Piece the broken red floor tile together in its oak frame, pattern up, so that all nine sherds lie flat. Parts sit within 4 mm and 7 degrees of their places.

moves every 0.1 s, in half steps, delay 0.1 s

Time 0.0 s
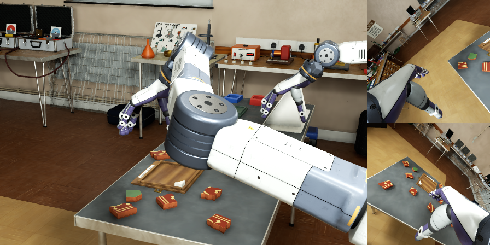C518 R576602581500600500406500534096t515488623i521606624m504606625r487607622l472604602e676546546 L481590505500600500594500466096t515512623i521394624m504394625r487393622l472396602e507558414

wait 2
Ri501500500r500489501l500498501
Ri502500500m501500500r500458494l502476507
Ri502500500m502500500r502437467l506446496
Rr503450448l507440468
Rl505463455
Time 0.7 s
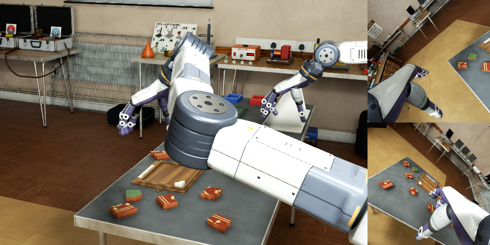C518 R576602581500600500406500534096t515488623i523605624m505606625r489549601l476561605e676546546 L481590505500600500594500466096t515512623i521394624m504394625r487393622l472396602e507558414

Rl501490465
Rl500500486
Rt500501500i500499500m500499500r500501495l500501494
R495504496
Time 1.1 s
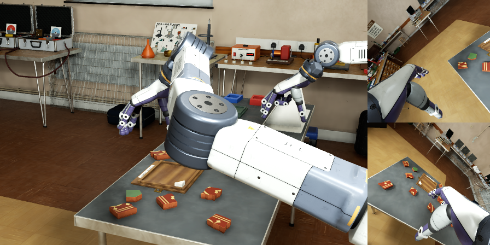C518 R576602581500600500406500534096t515488623i523605624m506606625r490539570l478538562e676546546 L481590505500600500594500466096t515512623i521394624m504394625r487393622l472396602e507558414

R490512490500502500500i501499501
R478524482501504498500t500501501m500498500
R467536474503506500500t500502501i500498501m500497500
R457548464503510500500
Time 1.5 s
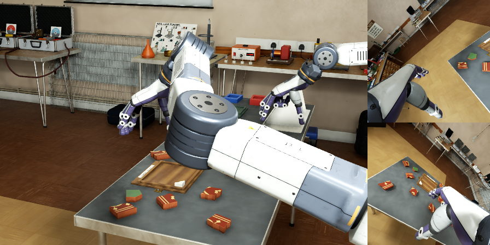C518 R573605579501600500407500536096t515489623i524604625m506604625r490540566l479539560e673544547 L481590505500600500594500466096t515512623i521394624m504394625r487393622l472396602e507557414

R449556458503510500500t500501500i500498500
R447560454503510500500t500504501i500498500m500498500
R444560455503510500500t500516503i500493501m500492500r500500498l500500498
R444560455504512498500t500507502i500497501m500497501r500500499l501500500
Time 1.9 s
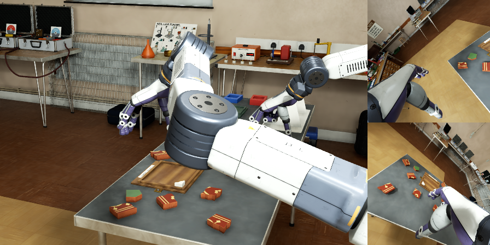C518 R563616571501600502409500542093t515493624i524601625m506601625r490540566l479539560e661541554 L481590505500600500594500466096t515512623i521394624m504394625r487393622l472396602e507557414

R444562455504512498500t500514501i500493501m500494500r500501498l500500498
R447558457503512500500t500497499i500500499m500498500r500500501l500500501
R452550463502510501500t500508501i500495501m500492500r500500499l500500499
R459542468503508500500t500492498i500502499m501501500r500500501l500500501e454626550
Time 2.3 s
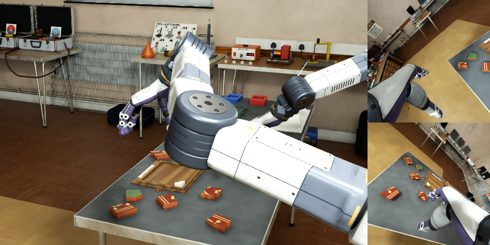C518 R552628562503600504413501549077t515503626i524595626m506595625r490540565l479539559e649558567 L481590505500600500594500466096t515512623i521394624m504394625r487393622l472396602e507557414

R472534477503508500500t500497499i500501500m501500500e461584531
R480528483t500492498i500503499m500504500
R481520486503504500500t500496499
R478520482501504498500
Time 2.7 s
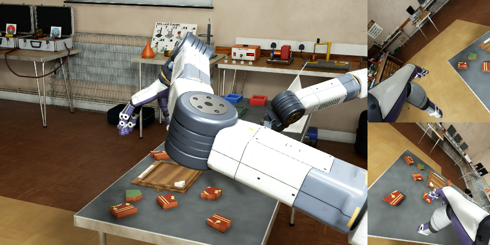C518 R547635558503600505415500553082t515499625i524596626m506595626r490540566l478539559e641566572 L481590505500600500594500466096t515512623i521394624m504394625r487393622l472396602e507558414

R478520482500504500500e438440497
R475526480500504500500t500501500
R464540471503506500500t500510501i500496501m500495500r500500499l501500499
R451556462501510498500t500502500i500498500m500500499r500500501l501500500
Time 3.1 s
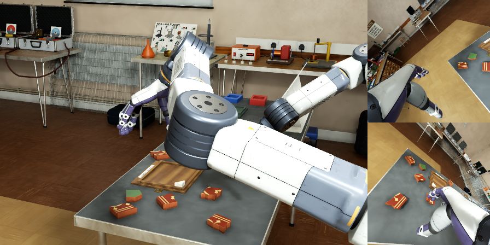C518 R542639554504600506417500556083t515498625i524597626m506596626r490540566l478539559e625555571 L481590505500600500594500466096t515512623i521394624m504394625r487393622l472396602e507557414

R443562456501510498500t501515501i500492501m500493500r500500499l500500499
R446562459501510498500t500498499i500498499m500499500r500500501l500500501
R455560463503508500500t500506500i500499500m500495500r500500499l500500499
R468554472503508500500t500493499i500502499m500502500r500500501l500500501
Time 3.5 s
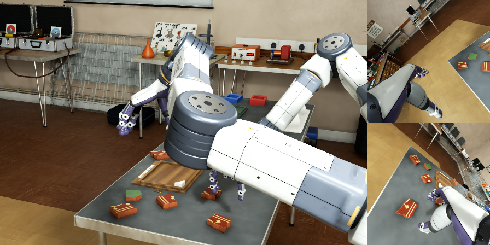C518 R531652546506600507421501562070t515506625i524591626m506591626r490540566l479539559e598554567 L481590505500600500594500466096t515512623i521394624m504394625r487393622l472396602e507557414

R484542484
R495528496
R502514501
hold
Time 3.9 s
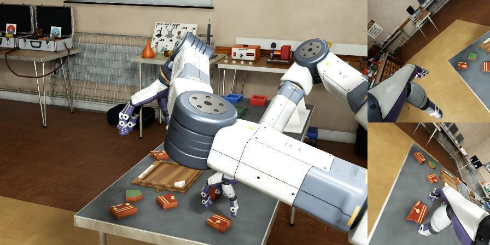C518 R528660543507599508423500564076t515501625i524592625m506593626r490540566l479539560e591558566 L481590505500600500594500466096t515512623i521394624m504394625r487393622l472396602e507557414

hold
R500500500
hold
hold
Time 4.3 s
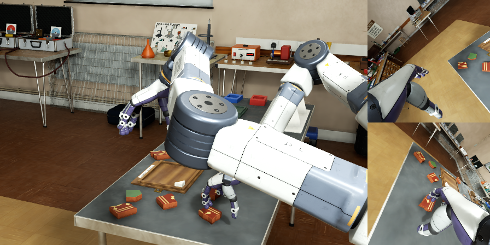C518 R528660543507599508423500564076t515501624i524592625m506593626r490540566l479539560e591558566 L481590505500600500594500466096t515512623i521394624m504394625r487393622l472396602e507558414

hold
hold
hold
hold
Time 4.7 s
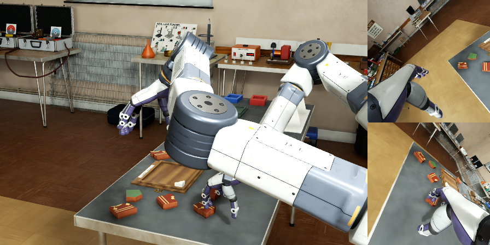C518 R528660543507599508423500564076t515501625i524592625m506593626r490540566l479539560e591558566 L481590505500600500594500466096t515512623i521394624m504394625r487393622l472396602e507558414

R499500502
R496500509
R490498520500504500500
R481498536500508500500
R474500550500510500500
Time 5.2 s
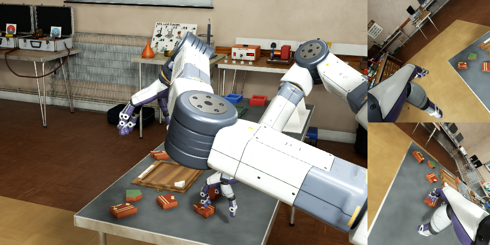C518 R526660547507599508425500566076t515501624i524592625m506593626r490540566l479539560e592557566 L481590505500600500594500466096t515512623i521394624m504394625r487393622l472396602e507558414

R470502559500512500500
R467502563500512500500
R467502560499512502500
R471504553499510502500
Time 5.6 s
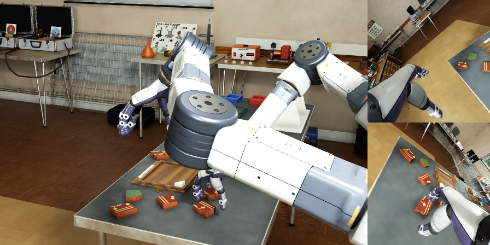C518 R520660559508599507430500572076t515501624i524592625m506593626r490540566l479539560e591558566 L481590505500600500594500466096t515512623i521394624m504394625r487393622l472396602e507557414

R481512536500508500500
R493518517
R499514504
R500506500502500501500
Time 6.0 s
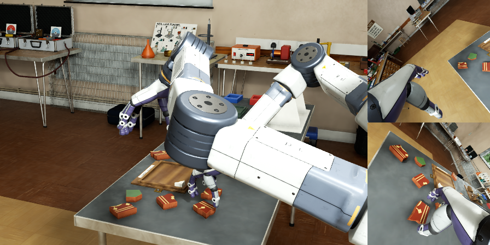C518 R518663564508599506433501574076t515501624i524592625m506593626r490540566l479539560e589560566 L481590505500600500594500466096t515512623i521394624m504394625r487393622l472396602e507557414

hold
hold
hold
R500506500t500501500m500499500
R501512498i500499500m501500500
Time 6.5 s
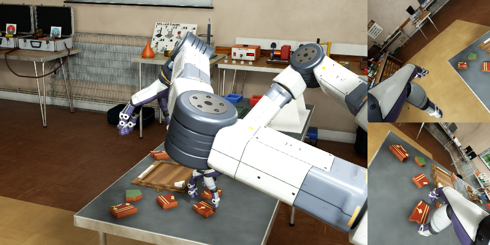C518 R517663563507599507433500574076t515501624i524592625m506593626r490540566l479539560e589560566 L481590505500600500594500466096t515512623i521394624m504394625r487393622l472396602e507557414

R501520498t500508501i500495501m500496500r500500499l500500499e486502495
R501522498t500502500i500497500m500497500r499500500l501500500e478498489
R500522500t500510500i500495500m500495499r500500499l500500499e477496488
R500518500t500498500i500501500m500499500r500500501l500500501
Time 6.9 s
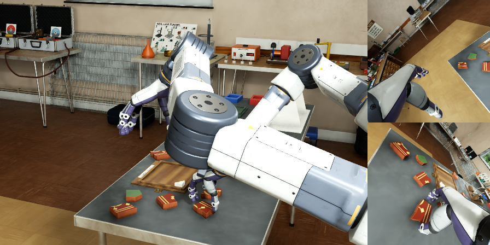C518 R518667563507599507433500574068t515506625i524589626m506590625r490540566l479539559e585560564 L481590505500600500594500466096t515512623i521394624m504394625r487393622l472396602e507557414

Rt500497500m500501500e487496493
Ri500502500
hold
Rr500500499
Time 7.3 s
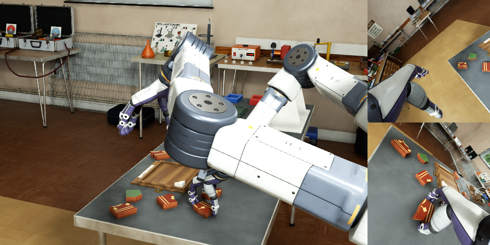C518 R518668563507599507433500574070t515504625i524589626m506590625r490540567l478539560e584560563 L481590505500600500594500466096t515512623i521394624m504394625r487393622l472396602e507557414

hold
Rt500503500i500496500m500495500
hold
Ri500496500m500495500
Rt500503500i500496500m500495500
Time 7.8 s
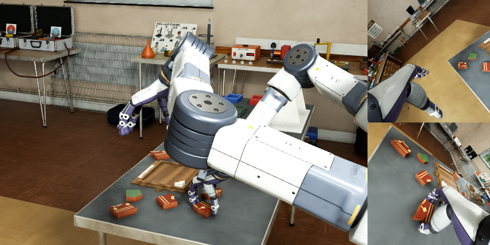C518 R518668563507599507433500574064t515506625i524586626m506585625r490540566l478539560e584560563 L481590505500600500594500466096t515512623i521394624m504394625r487393622l472396602e507557414

Ri500496500m500495500
Rt500503500i500496500m500495500
Rt499503500i500495500m500501500
Ri500495500
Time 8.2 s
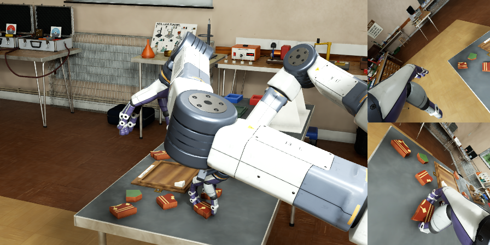C518 R518668563507599507433500574056t515509625i524581626m506581625r490540566l478539560e584560563 L481590505500600500594500466096t515512623i521394624m504394625r487393622l472396602e507557414

Rt500498500i500499500
Rt501507499i500497499m500494499l501500499
Rt501516498i499493499m500490498r500500497l501500497
Rt501522497i499489498m500488497
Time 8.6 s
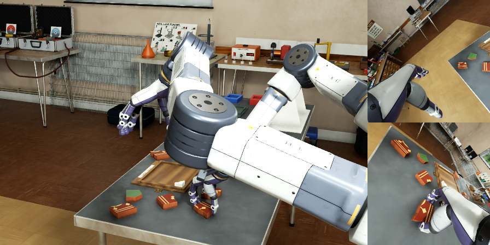C518 R518669563507599507433500574054t515511624i524579625m506580625r490540565l479539559e584560563 L481590505500600500594500466096t515512623i521394624m504394625r487393622l472396602e507557414

Ri499489499m500490498r500500497l501500497
Rt501522497i499487498m500487498r500500497l501500497
hold
Rm499488498r500500497l500500498
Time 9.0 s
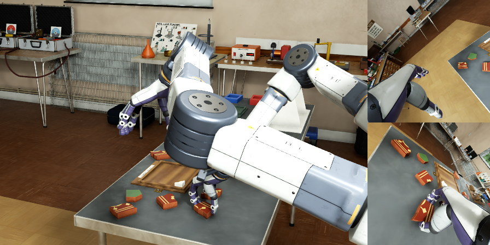C518 R518669563507599507433500574052t515511624i524578625m507578625r490540561l479539555e584560563 L481590505500600500594500466096t515512623i521394624m504394625r487393622l472396602e507557414

Rr500500497l500500498
hold
R500494500r500501498l500501498
R500484500
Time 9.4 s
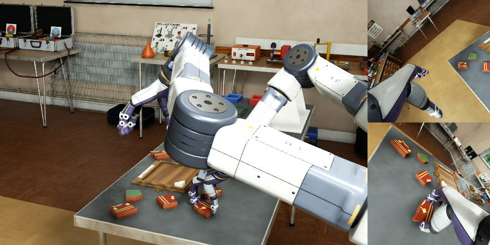C518 R518668563507599507433500574052t515511624i524578625m506578625r491540558l479540553e584560563 L481590505500600500594500466096t515512623i521394624m504394625r487393622l472396602e507557414

R500470500
R501458498r499501499l500501499
R500450500
R500448500
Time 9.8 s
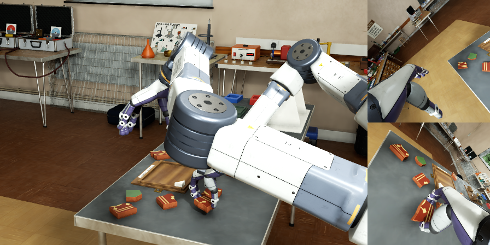C518 R518661563507599507433500574052t515511624i524578625m506578625r490541557l478541552e587555563 L481590505500600500594500466096t515512623i521394624m504394625r487393622l472396602e507557414

R500448500r500502499l500501499
R500452500
R500462500
R500476500
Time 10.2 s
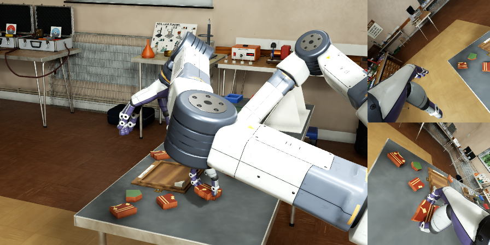C518 R518651563507599507433500574052t515511624i524578625m506578625r490543556l478542551e591550563 L481590505500600500594500466096t515512623i521394624m504394625r487393622l472396602e507557414

R500488500
hold
hold
B500499500
B500493500
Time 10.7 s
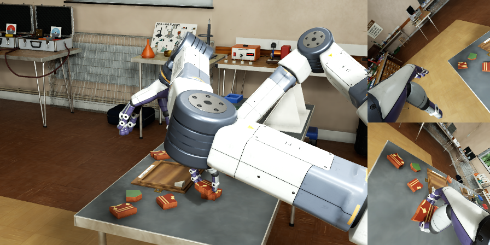C518 R518650563508599507433500574052t515511624i524578625m506578625r490543556l478542551e592549563 L481590505500600500594500466096t515512623i521394624m504394625r487393622l472396602e507557414

B500482500
B500468500
B500455500
B500445500
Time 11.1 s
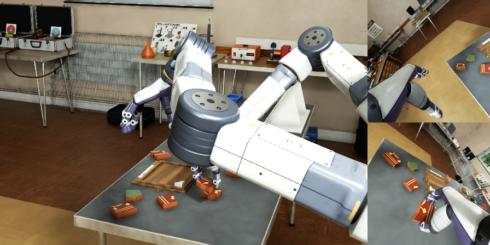C518 R521650571508599507433500574052t515511624i524578625m506578625r490543556l478542551e596549574 L484590513500600500594500466096t515512623i521394624m504394625r487393622l472396602e511557425

B500439500
Rt500523497i499488499 B500437500
B500437500
B500440500
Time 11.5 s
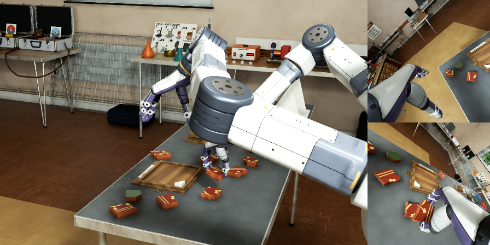C518 R530650597507599507433500574052t515511624i523578625m506578625r490543556l478542551e605549599 L493590538500600500594500466096t515512623i521394624m504394625r487393622l472396602e520557451

B500446501
B500454501
B500467500
B500482500
